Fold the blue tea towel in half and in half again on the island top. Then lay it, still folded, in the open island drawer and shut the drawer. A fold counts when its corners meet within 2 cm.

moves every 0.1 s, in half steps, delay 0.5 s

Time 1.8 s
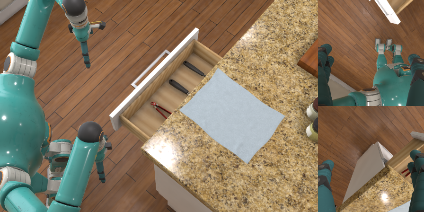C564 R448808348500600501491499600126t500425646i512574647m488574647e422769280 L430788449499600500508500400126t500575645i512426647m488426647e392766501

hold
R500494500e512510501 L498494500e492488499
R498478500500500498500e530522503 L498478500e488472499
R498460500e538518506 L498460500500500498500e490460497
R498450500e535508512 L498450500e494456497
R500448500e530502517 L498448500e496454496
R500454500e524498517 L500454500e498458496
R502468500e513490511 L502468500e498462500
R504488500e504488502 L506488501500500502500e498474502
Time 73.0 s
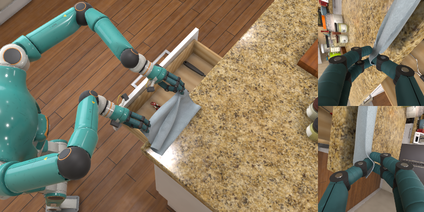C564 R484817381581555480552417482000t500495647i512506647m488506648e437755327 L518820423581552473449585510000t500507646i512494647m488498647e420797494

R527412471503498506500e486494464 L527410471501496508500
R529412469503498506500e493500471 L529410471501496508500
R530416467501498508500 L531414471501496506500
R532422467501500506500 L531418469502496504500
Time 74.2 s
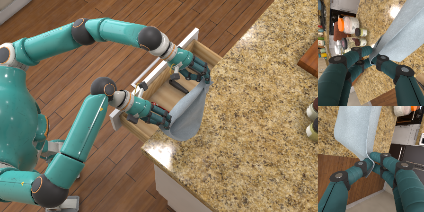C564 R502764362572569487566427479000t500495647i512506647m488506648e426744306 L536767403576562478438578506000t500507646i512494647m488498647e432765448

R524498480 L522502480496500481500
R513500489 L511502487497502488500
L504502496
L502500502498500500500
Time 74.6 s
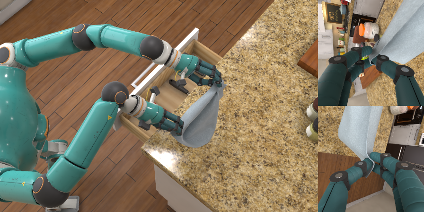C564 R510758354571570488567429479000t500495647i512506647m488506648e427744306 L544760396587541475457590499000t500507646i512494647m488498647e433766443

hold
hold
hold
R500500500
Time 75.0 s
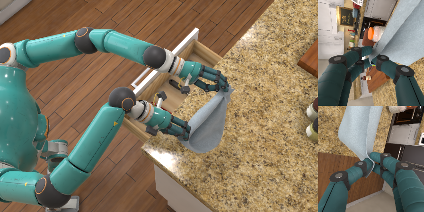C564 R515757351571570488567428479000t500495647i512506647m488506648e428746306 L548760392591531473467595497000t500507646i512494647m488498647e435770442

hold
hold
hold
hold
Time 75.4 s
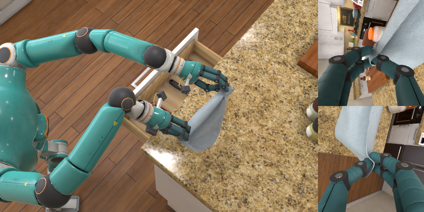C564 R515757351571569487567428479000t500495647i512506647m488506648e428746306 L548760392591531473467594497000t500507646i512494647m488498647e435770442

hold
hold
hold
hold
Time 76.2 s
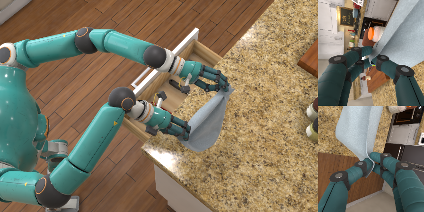C564 R515757351571569487567428479000t500495647i512506647m488506648e428746306 L548760393591531473467594497000t500507646i512494647m488498647e435770443

hold
hold
hold
hold
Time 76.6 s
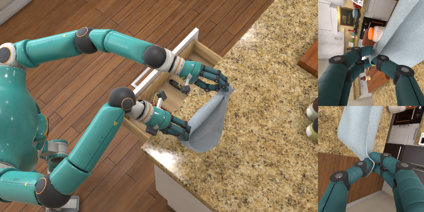C564 R515757351571569487567428479000t500495647i512506647m488506648e428746306 L548760393591531473467594497000t500507646i512494647m488498647e435770443

hold
hold
hold
E500499
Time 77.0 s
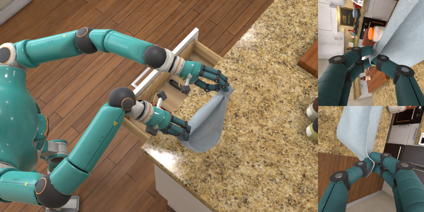C564 R515757351571569487567428479000t500495647i512506647m488506648e428746306 L548760393591531473467594497000t500507646i512494647m488498647e435770443

E494486
E483460
E471434
E466423
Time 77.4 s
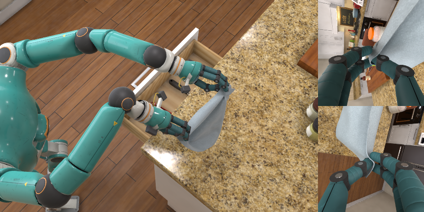C564 R515757351571569487567428479000t500495647i512506647m488506648e428746306 L548760393591531473467594497000t500507646i512494647m488498647e435770443

E471435
hold
hold
hold
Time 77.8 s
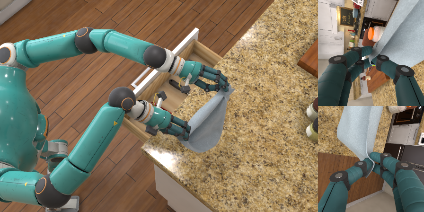C564 R515757351571569487567428479000t500495647i512506647m488506648e428746306 L548760393591531473467594497000t500507646i512494647m488498647e435770443

hold
hold
hold
hold
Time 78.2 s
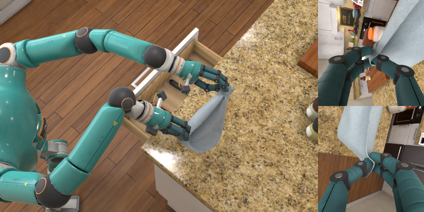C564 R515757351571569487567428479000t500495647i512506647m488506648e428746306 L548760393591531473467594497000t500507646i512494647m488498647e435770443

hold
R500538500e499504486 L500536502502500508500
R498574502 L500572502505500518500
R498588504 L502586504507500522500
R496584506 L500582504507500520500
R492582508 L496580508505500520500
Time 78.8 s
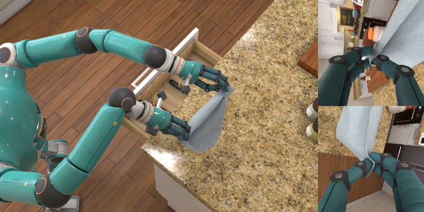C564 R515757351571569487567428479000t500495647i512506647m488506648e428746306 L548760393591531473467594497000t500507646i512494647m488498647e435770443

R491580511e507518488 L493576512505500520500
R485580517 L487576519507500522500
R477576523 L479576525507500524500
R470574530 L471572528505500522500
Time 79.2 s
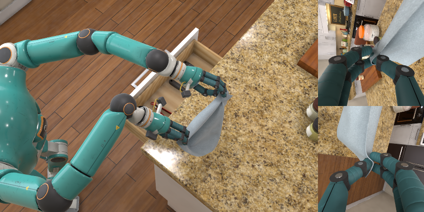C564 R514770351571569487566428479000t500495647i512506647m488506648e429749301 L548773393588541474457591500000t500507646i512494647m488498647e436773443

R464572532 L468572532505500518500
R462570534e513512513 L466572534505500512500
R464570534500500500500e513510519 L464570534
R462570534500502496500e515512525 L464570536500504496500
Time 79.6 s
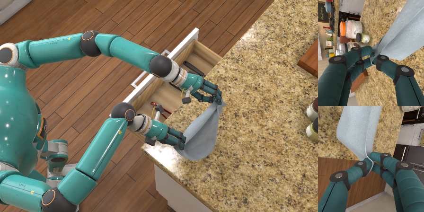C564 R512788354571569487566428479000t500495647i512506647m488506648e431754298 L546790396580555477444583504000t500507646i512494647m488498647e437779445

R460570534498504492500e520516535 L462570536499508488500
R460566536495504488500e523518547 L458568536499512482500
R456564538493506486500e525522561 L456568538499514478500
R452566541493506486500e526526569 L454570541499514476500
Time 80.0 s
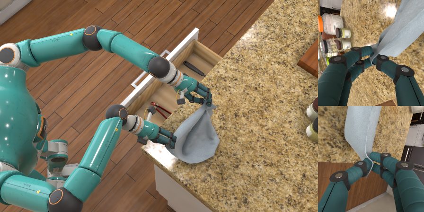C564 R505804361571569487566428479000t500495647i512506647m488506648e434757300 L539806402573565479434575506000t500507646i512494647m488498647e437784456

R450564543493506486500e522526579 L452566541499512476500
R450562541493506488500e519530583 L450562541499512478500
R454556537495506490500e514536579 L452558537499510482500
R467544526498504494500e509530556 L467548526499506488500
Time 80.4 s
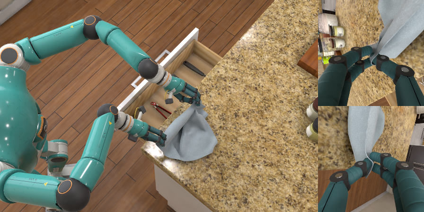C564 R497819368575565484561424479000t500495647i512506647m488506648e438760307 L531821410577559476441580510000t500507646i512494647m488498647e432792475

R483532513498502498500 L485538513
R492522504 L492530504
R496514504 L496522502t500476486i500519490
R498508502 Lt500485491i500511494m500509494
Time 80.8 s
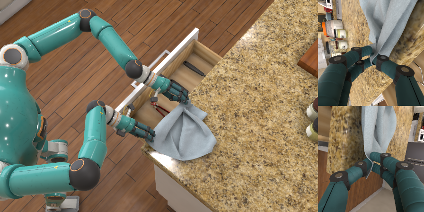C564 R486833377580556477552417481000t500495647i512506647m488506648e443766324 L520835419583545468457589514000t500507646i512494647m488498647e421804492

L502506502500500502500t500503497i500496498m500492498
L502502500t500516499i500485499m500485499
L502498500t500519500i500483500m500481500
L502494498m500482501
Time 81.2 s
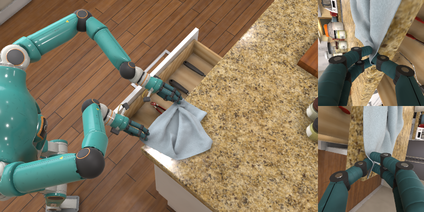C564 R481840381581553475550415481000t500495647i512506647m488506648e445772332 L515844423585540466463592515000t500507646i512494647m488498647e416812497

L502494498t500506501i500494501m500490501
L502494498i500499500
L504492498
hold
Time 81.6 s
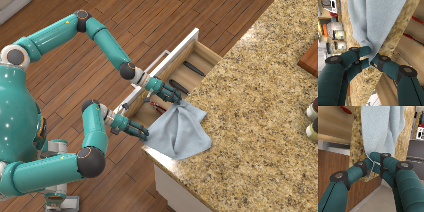C564 R481842381581553475550415481000t500495647i512506647m488506648e445772333 L515845423585541465462591515002t500510644i512490646m488493645e416813497

L502494498
hold
L502496500
L500498500
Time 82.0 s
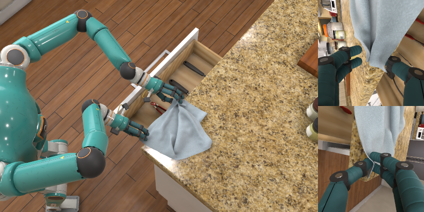C564 R481842381581553475550415481000t500495647i512506647m488506648e445772333 L516844422585541465462591515031t500525646i512477647m488477647e416812497

hold
hold
hold
hold
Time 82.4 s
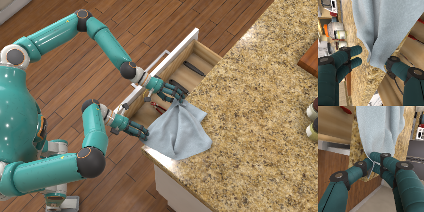C564 R481841381581553475550415481000t500495647i512506647m488506648e445772333 L516843422585541466462591515030t500525646i512477647m488477647e417811497

L498500502
L494500502
L494500502
L494500504
L494500504
L494500502t500495500i500504500m500505500
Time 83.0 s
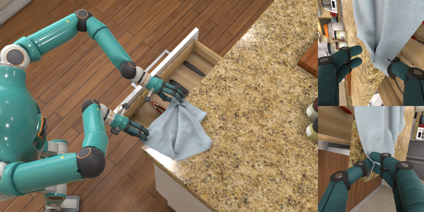C564 R481841381581553475550415481000t500495647i512506647m488506648e445772333 L516842422585541466462591515030t500524646i512477647m488477647e417811497

L494500502t500494500i500505500
Lt500494500i500505500m500506500
L498502502t500494500i500505500m500506500
L498504502t500494500i500505500m500506500
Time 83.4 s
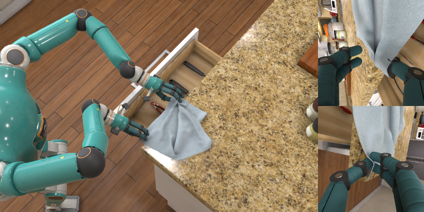C564 R481841381581553475550415481000t500495647i512506647m488506648e445772333 L515842423585541466462591515030t500524646i512477647m488477647e416811498

L498506502t500494500i500505500m500506500
L498506502t500494500i500505500m500506500
L498506502t500494500i500505500m500506500
L498506502t500494500i500505500m500506500
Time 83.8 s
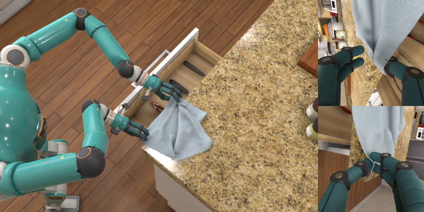C564 R481841381581553475550415481000t500495647i512506647m488506648e445772333 L514842423585541466462591515021t500519646i512481647m488481647e415811499

L498506502t500494500i500505500m500506500
L498506502t500494500i500506500m500506500
L498506502t500494500i500506500m500506500
Li500506499m500507499
